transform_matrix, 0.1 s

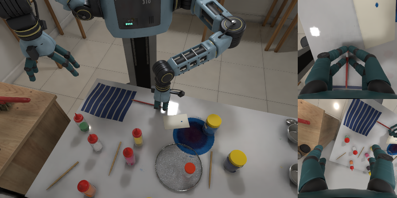R 460 -299 325, 0 0 -100, 0 100 0, 112, tips 19 -66 131, 19 66 131, -19 66 131, -19 -66 131. L 435 56 16, 0 1 -100, 92 -40 0, 0, tips 19 9 132, 19 -6 130, -19 -11 131, -19 11 131. Base. Camera 916 -40 735, -59 4 -80, 13 99 -4
right matrix: -1.000 0.001 -0.001 0.460 0.001 1.000 0.001 -0.299 0.001 0.001 -1.000 0.325; gripper: 0.112; thumb: 0.019 -0.066 0.131; index: 0.019 0.066 0.131; middle: -0.019 0.066 0.131; ring: -0.019 -0.066 0.131
left matrix: 0.400 0.916 0.004 0.435 0.916 -0.400 0.006 0.056 0.008 0.002 -1.000 0.016; gripper: 0.000; thumb: 0.019 0.009 0.132; index: 0.019 -0.006 0.130; middle: -0.019 -0.011 0.131; ring: -0.019 0.011 0.131
base: 0.000 0.000 0.000

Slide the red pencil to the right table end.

right matrix: -1.000 0.001 -0.001 0.460 0.001 1.000 0.001 -0.298 0.001 0.001 -1.000 0.325
left matrix: 0.401 0.916 0.004 0.429 0.916 -0.401 0.005 0.047 0.006 0.001 -1.000 0.015; index: 0.019 -0.005 0.129
